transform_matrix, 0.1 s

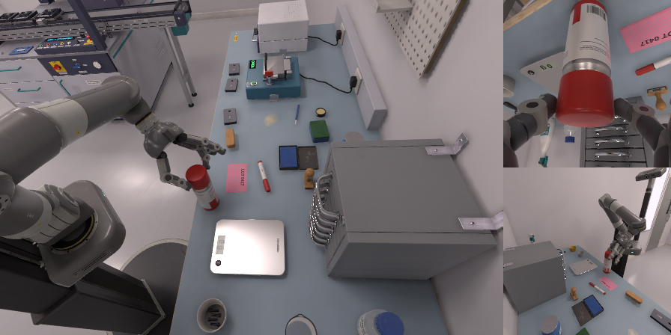R 423 -140 178, 15 -59 -79, 97 24 0, 61, tips 0 -45 176, 30 103 173, 0 39 178, -30 99 174. Camera 308 -607 765, 34 49 -80, 74 -67 -10
matrix: -0.186 0.971 0.149 0.423 0.768 0.239 -0.594 -0.140 -0.613 0.004 -0.790 0.178; gripper: 0.061; thumb: 0.000 -0.045 0.176; index: 0.030 0.103 0.173; middle: 0.000 0.039 0.178; ring: -0.030 0.099 0.174

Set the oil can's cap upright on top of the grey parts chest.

matrix: -0.185 0.971 0.149 0.422 0.768 0.238 -0.595 -0.141 -0.614 0.004 -0.790 0.180; gripper: 0.046; thumb: 0.000 -0.035 0.174; index: 0.030 0.108 0.170; middle: 0.000 0.023 0.175; ring: -0.030 0.095 0.176
